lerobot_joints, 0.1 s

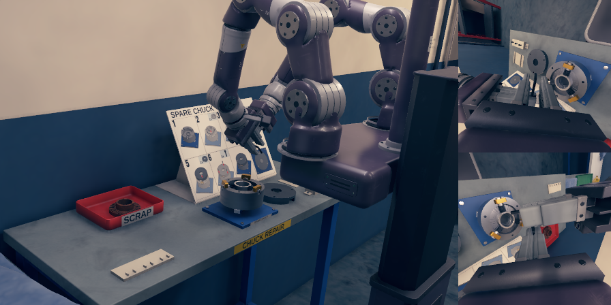R joints -6 11 57 86 70 48 -55, 394 4 216, -2 71 -71, -1 71 71, 5. L joints -5 17 38 113 85 45 -74, 351 6 215, 2 -71 -71, -2 71 -71, 22. Torso joints 857. Base. Camera -486 1050 616, 64 -71 -30, -73 -68 7
{"right_j1.pos": -6.2, "right_j2.pos": 10.5, "right_j3.pos": 57.5, "right_j4.pos": 86.3, "right_j5.pos": 70.2, "right_j6.pos": 48.3, "right_j7.pos": -54.7, "right_grip.pos": 5, "left_j1.pos": -5.1, "left_j2.pos": 17.5, "left_j3.pos": 38.4, "left_j4.pos": 112.7, "left_j5.pos": 84.9, "left_j6.pos": 44.9, "left_j7.pos": -73.7, "left_grip.pos": 24, "t1.pos": 857.4, "forward.pos": 0.0, "left.pos": 0.0, "turn_left.pos": 0.0}

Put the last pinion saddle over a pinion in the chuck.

{"right_j1.pos": -6.1, "right_j2.pos": 10.5, "right_j3.pos": 57.5, "right_j4.pos": 86.3, "right_j5.pos": 70.2, "right_j6.pos": 48.4, "right_j7.pos": -54.7, "right_grip.pos": 0, "left_j1.pos": -5.1, "left_j2.pos": 17.4, "left_j3.pos": 38.5, "left_j4.pos": 112.7, "left_j5.pos": 85.0, "left_j6.pos": 44.9, "left_j7.pos": -73.8, "left_grip.pos": 24, "t1.pos": 857.4, "forward.pos": 0.0, "left.pos": 0.0, "turn_left.pos": 0.0}
